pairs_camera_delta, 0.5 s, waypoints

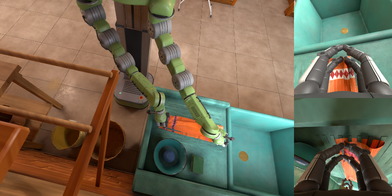R 110 179 923, 22 68 70, 29 -73 62, 0, tips 19 -3 147, 18 8 148, -18 5 148, -18 -6 148. L 502 278 901, 66 43 62, -36 90 -24, 0, tips 18 5 148, 18 -5 149, -18 -5 148, -18 9 148. Camera 938, 6 -40 -91

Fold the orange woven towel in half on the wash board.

R: position x=-2 y=+6 z=-2 rotation rx=-1.8 ry=-0.2 rz=+0.8 grip=+1 thumb thumb_x=+0 thumb_y=+13 thumb_z=-6 index index_x=+0 index_y=-22 index_z=-11 middle middle_x=+0 middle_y=-20 middle_z=-11 ring ring_x=+0 ring_y=+20 ring_z=-10 | L: position x=-3 y=+7 z=-3 rotation rx=+0.4 ry=+1.7 rz=+0.7 thumb thumb_x=+0 thumb_y=-15 thumb_z=-8 index index_x=+0 index_y=+22 index_z=-13 middle middle_x=+0 middle_y=+22 middle_z=-11 ring ring_x=+0 ring_y=-22 ring_z=-11
